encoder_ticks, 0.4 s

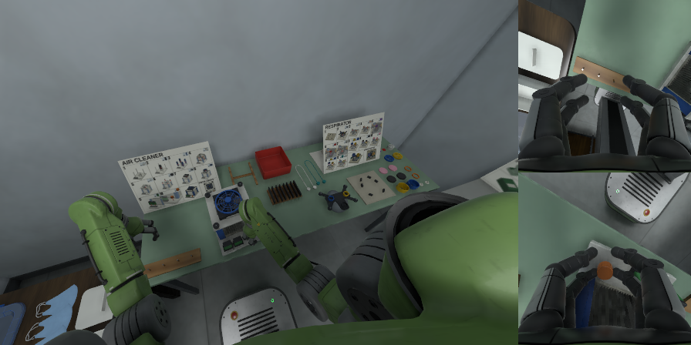R joints -20 -21 36 78 139 118 39, 380 -90 57, -4 -2 -100, -52 85 0, 18, tips 18 -17 147, 18 17 147, -18 18 147, -18 -18 147. L joints 19 -24 70 64 124 142 -143, 437 323 210, 0 0 -100, 37 -93 0, 51, tips 18 33 147, 18 -33 147, -18 -33 147, -18 33 146. Torso joints 847. Base. Head -17 52. Camera 105 -22 888, 59 -19 -78, -30 -95 0
1818,1812,2463,2937,3634,3395,2490,18,18,-17,147,18,17,147,-18,18,147,-18,-18,147,2267,1773,2849,2776,3461,3667,421,51,18,33,147,18,-33,147,-18,-33,147,-18,33,146,847,0,0,2048,1850,2636

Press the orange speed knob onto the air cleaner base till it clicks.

1820,1817,2453,2932,3642,3380,2497,18,18,-17,147,18,17,147,-18,3,141,-18,-3,142,2267,1773,2849,2776,3461,3667,421,51,18,33,147,18,-33,147,-18,-33,147,-18,34,147,848,0,0,2048,1850,2636
